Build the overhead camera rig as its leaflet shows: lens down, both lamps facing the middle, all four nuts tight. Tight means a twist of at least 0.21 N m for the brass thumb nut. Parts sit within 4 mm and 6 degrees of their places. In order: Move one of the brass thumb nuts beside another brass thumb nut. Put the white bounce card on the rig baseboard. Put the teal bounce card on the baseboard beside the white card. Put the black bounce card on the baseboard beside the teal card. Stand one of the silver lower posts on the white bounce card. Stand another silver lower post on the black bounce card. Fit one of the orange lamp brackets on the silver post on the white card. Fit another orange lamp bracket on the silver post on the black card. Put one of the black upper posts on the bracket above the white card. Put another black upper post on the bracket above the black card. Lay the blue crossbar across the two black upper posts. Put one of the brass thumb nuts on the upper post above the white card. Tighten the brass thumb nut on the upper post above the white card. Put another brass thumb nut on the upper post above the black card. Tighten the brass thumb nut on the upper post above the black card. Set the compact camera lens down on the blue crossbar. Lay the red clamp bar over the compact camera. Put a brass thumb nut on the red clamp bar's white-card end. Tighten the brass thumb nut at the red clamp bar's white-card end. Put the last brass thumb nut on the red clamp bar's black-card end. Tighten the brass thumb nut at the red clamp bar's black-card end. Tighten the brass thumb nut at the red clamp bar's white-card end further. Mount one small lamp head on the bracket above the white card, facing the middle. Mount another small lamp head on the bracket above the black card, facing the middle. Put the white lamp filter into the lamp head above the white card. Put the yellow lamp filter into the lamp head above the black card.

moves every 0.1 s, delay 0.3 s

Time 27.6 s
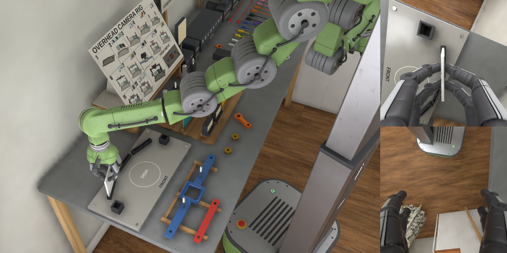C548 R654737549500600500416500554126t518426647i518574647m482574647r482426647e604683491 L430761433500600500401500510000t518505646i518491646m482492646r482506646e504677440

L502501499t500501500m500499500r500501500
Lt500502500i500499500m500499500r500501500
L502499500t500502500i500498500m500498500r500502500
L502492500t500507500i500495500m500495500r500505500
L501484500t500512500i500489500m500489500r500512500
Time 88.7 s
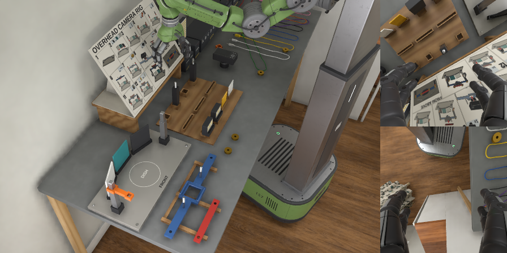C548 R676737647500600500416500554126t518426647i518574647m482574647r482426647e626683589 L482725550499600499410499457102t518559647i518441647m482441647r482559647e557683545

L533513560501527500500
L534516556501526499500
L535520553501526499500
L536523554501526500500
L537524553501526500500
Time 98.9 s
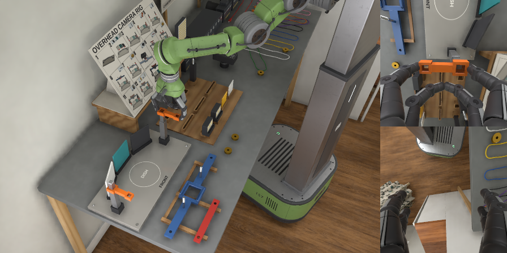C548 R676737646500600500416500554126t518426647i518574647m482574647r482426647e626683589 L482741488500600500409500542078t518546646i518453647m482496641r482507641e549681525

L501505500
L501505500
L501505500
L501505500
L501504500
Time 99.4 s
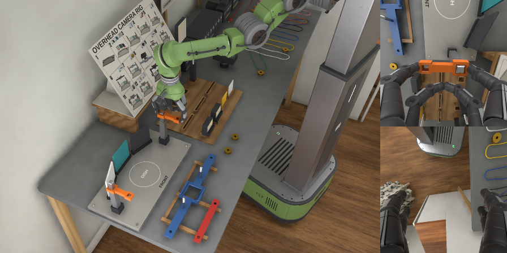C548 R676737646500600500416500554126t518426647i518574647m482574647r482426647e626683589 L481744488500600500409500542078t518546646i518453647m482496641r482507641e549682525

L501504501
L501504501
L501504501
L501504500
L501505500
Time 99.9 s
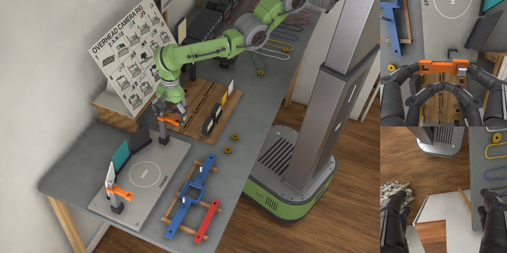C548 R676737646500600500416500554126t518426647i518574647m482574647r482426647e626683589 L481746488500600500409500542078t518546646i518453647m482496641r482507641e549683525

L501505500
L501504501
hold
hold
hold
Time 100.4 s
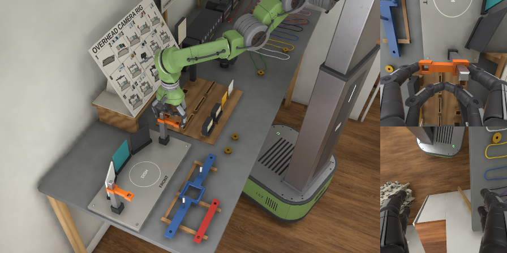C548 R676737646500600500416500554126t518426647i518574647m482574647r482426647e626683589 L481749488500600500409500542078t518546646i518453647m482496641r482507641e549683525

L501500500
Lt500479497i500531495m500511494r500488494
Lt500493500i500511500m500504498r500496498
Lt500501500i500499500m500499500r500501500
Lt500501500i500499500m500499500r500501500
L501499501t500502500i500499500m500498500r500501500
Lt500502500i500499500m500498500r500502500
L501497500t500505500i500495500m500492501r500508501
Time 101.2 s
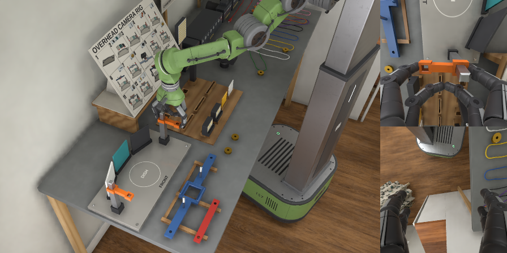C548 R676737646500600500416500554126t518426647i518574647m482574647r482426647e626683589 L481750488500600500409499542081t518548646i518451647m482495641r482509642e549683525

L501491500t500510500i500489500m500477504r500523503
L500483502500499500500t500499501i500503500m500480505r500517504
L492479511500493500500t501485500i500511500r500510503
L484478522500487500500t501482500i500511500
L479481539500481500500t500487500i500511500
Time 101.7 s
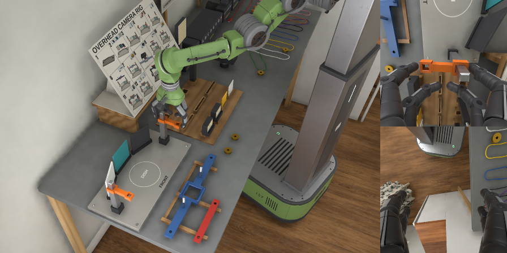C548 R676737646500600500416500554126t518426647i518574647m482574647r482426647e626683589 L482748488500600500409500542093t518554646i518445647m482486643r482518643e549683525

L479482553500478500500t500489500i500512500
L492483562500476500500t500490500i500512500
L508483564501475500500t500494500i500512500
L521483564501475500500i500503500m500503500r500497500
L526483563501476500500t500492498i500511498m500512498r500488498
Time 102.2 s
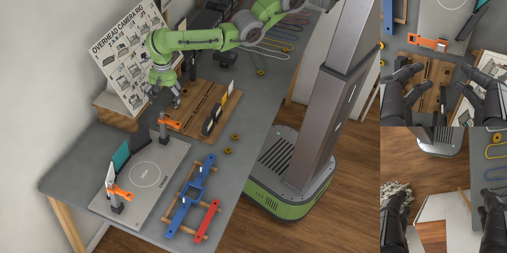C548 R676737646500600500416500554126t518426647i518574647m482574647r482426647e626683589 L473738503500600500402500518060t518536647i518460647m482472646r482528646e546681529

L527486558501477499500t500499499i500501499m500500501r500499500
L524490550501480499500i500502500m500496501r500504501
L516494536501486499500t500503501r500507501
L510497523501493499500
L505498511
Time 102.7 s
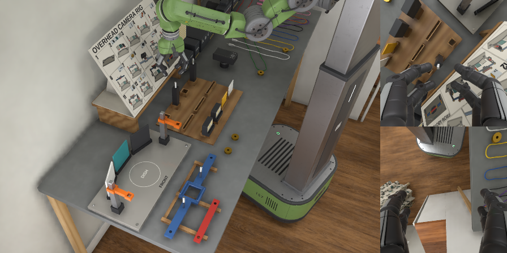C548 R676737647500600500416500554126t518426647i518574647m482574647r482426647e626683589 L482730536499600499403499474037t519525646i518473646m482479646r482521646e557684540

hold
hold
hold
hold
B497505500
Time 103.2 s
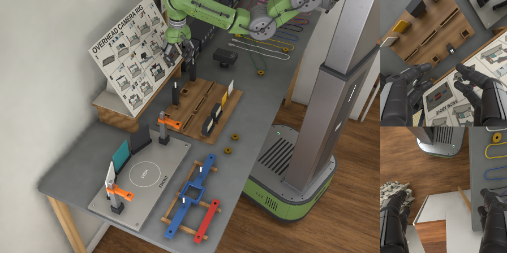C548 R676737646500600500416500554126t518426647i518574647m482574647r482426647e626683589 L486728547500600500408499461041t519528647i518472646m482472647r482528647e560685543

B491515500
B483526500
B477536500
B472544500
B468551499
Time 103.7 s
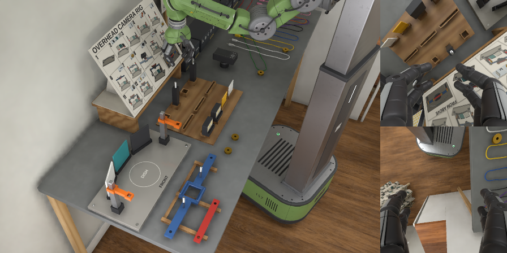C548 R675738644500600499416501554126t518426647i518574647m482574647r482426647e624683583 L486728544500600499408499461041t519528647i518472646m482472647r482528647e559685536

B465555499
L500500501 B464557499
B464556500
B466553500
B470547500
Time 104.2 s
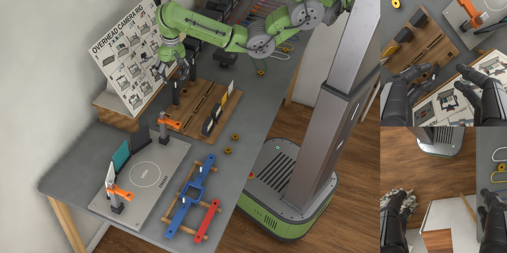C548 R671737616500600500416500554126t518426647i518574647m482574647r482426647e620683559 L481728517500600500408500462041t519528647i518472646m482472647r482528647e555685513

B474541500
B480532500
B486522499
B493511500
hold
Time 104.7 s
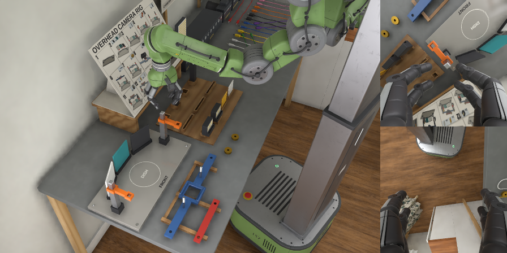C548 R665737583500600500416500554126t518426647i518574647m482574647r482426647e614683525 L475728483500600500408500462041t519528647i518472646m482472647r482528647e549685479

hold
hold
hold
hold
hold
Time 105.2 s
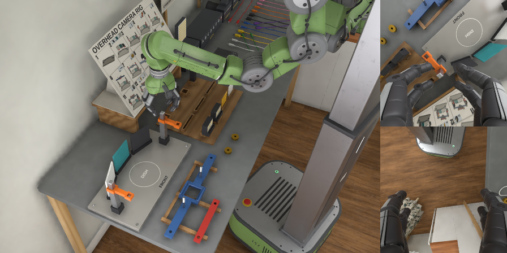C548 R664737579500600500416500554126t518426647i518574647m482574647r482426647e614683522 L474728480500600500408500462041t519528647i518472646m482472647r482528647e548685475

hold
hold
hold
L502500509500497500500
L503503518500494500500
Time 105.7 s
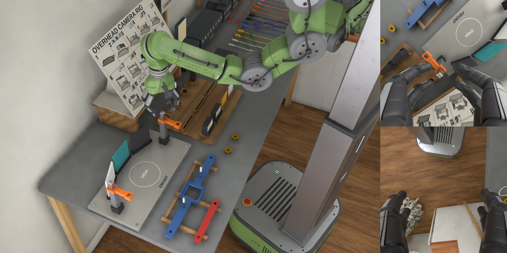C548 R664737578500600500416500554126t518426647i518574647m482574647r482426647e613683522 L474728479500600500408500462041t519528647i518472646m482472647r482528647e548685475

L504507531500489500500
L505510543500485500500
L505511552500482500500
L505511556500481501500
L505511559501480501500
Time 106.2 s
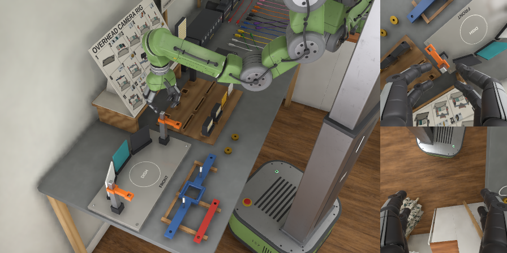C548 R664737579500600500416500554126t518426647i518574647m482574647r482426647e613683522 L475730487500600500411500454041t519528647i518472646m482472647r482528647e548686477

L505511560501479500500
L505511559501479500500
L506512555501480500500
L506515549501482501500
L505518540501484501500
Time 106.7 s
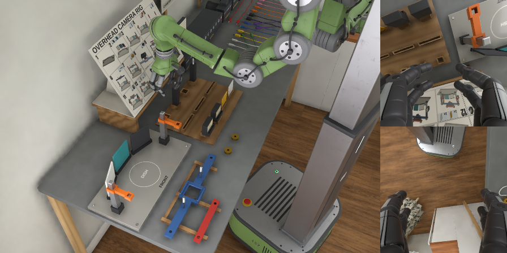C548 R664737579500600500416500554126t518426647i518574647m482574647r482426647e613683522 L477737519500600499435499424041t519528647i518472646m482472647r482528647e543689487

L504517524502490500500
L502513511502495500500
L501507502
hold
L501500499
